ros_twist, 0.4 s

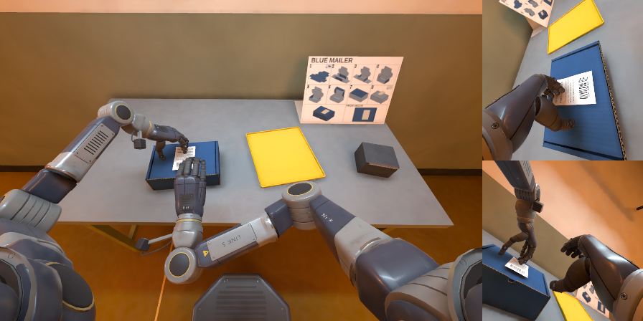R 405 146 187, 85 2 -53, 53 7 85, 70, tips 15 4 125, 21 89 126, 4 89 125, -13 90 121, -28 91 109. L 562 257 98, -4 6 -100, -51 86 7, 64, tips 15 -8 125, 21 -86 125, 4 -88 125, -13 -87 121, -27 -89 109. Base. Head 0 53. Camera 104 1 656, 61 0 -79, 0 -100 0

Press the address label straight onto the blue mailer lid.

right_twist: {linear: {x: 0.002, y: 0.000, z: -0.001}, angular: {x: 0.00, y: 0.00, z: 0.00}}
right_gripper: {position: 0.070}
right_thumb: {thumb_x: 0.000, thumb_y: 0.000, thumb_z: 0.000}
right_index: {index_x: 0.000, index_y: 0.000, index_z: 0.000}
right_middle: {middle_x: 0.000, middle_y: 0.000, middle_z: 0.000}
right_ring: {ring_x: 0.000, ring_y: 0.000, ring_z: 0.000}
right_little: {little_x: 0.000, little_y: 0.000, little_z: 0.000}
left_twist: {linear: {x: -0.008, y: 0.001, z: 0.040}, angular: {x: 0.00, y: 0.00, z: 0.00}}
left_gripper: {position: 0.070}
left_thumb: {thumb_x: 0.000, thumb_y: 0.000, thumb_z: 0.000}
left_index: {index_x: 0.000, index_y: 0.000, index_z: 0.000}
left_middle: {middle_x: -0.002, middle_y: 0.003, middle_z: 0.000}
left_ring: {ring_x: 0.000, ring_y: 0.000, ring_z: 0.000}
left_little: {little_x: 0.000, little_y: 0.000, little_z: 0.000}
cmd_vel: {linear: {x: 0.000, y: 0.000}, angular: {z: 0.000}}
head: {pan: 0.00, tilt: 0.00}
